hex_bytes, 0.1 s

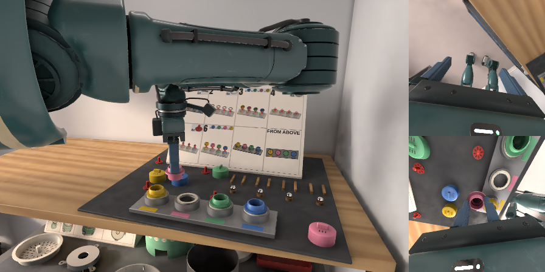R -73 231 592, 0 100 1, 16 1 -99, 32. L -595 85 495, 0 100 0, 96 0 28, 110. Base. Camera 1141, 0 26 97, 100 1 0

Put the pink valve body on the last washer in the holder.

8658EC804800800800C8E800800800800800800000800800800
